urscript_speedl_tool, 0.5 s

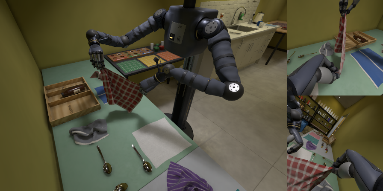R -231 370 744, 17 90 -41, 30 -44 -85, 0, tips 13 43 125, 20 51 126, 3 51 126, -12 47 122, -28 49 109. L 3 519 740, -22 85 49, 87 -5 49, 0, tips 15 -39 125, 21 -49 125, 4 -46 125, -13 -47 122, -28 -49 110. Base. Camera 732, 1 61 79, 100 -2 0

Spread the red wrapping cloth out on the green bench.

speedl(in_tool([-0.024, 0.003, 0.052, 0.10, -0.12, 0.24]), a=5) # right
rq_move(255) # right
set_thumb([0.000, 0.000, 0.000]) # right
set_index([0.000, 0.000, 0.000]) # right
set_middle([0.000, 0.000, 0.000]) # right
set_ring([0.000, 0.000, 0.000]) # right
set_little([0.000, 0.000, 0.000]) # right
speedl(in_tool([0.013, 0.037, -0.084, 0.18, -0.50, -0.15]), a=5) # left
rq_move(255) # left
set_thumb([0.000, 0.000, 0.000]) # left
set_index([0.000, 0.000, 0.000]) # left
set_middle([0.000, 0.000, 0.000]) # left
set_ring([0.000, 0.000, 0.000]) # left
set_little([0.000, 0.000, 0.000]) # left
set_base([0.000, 0.000, 0.000])
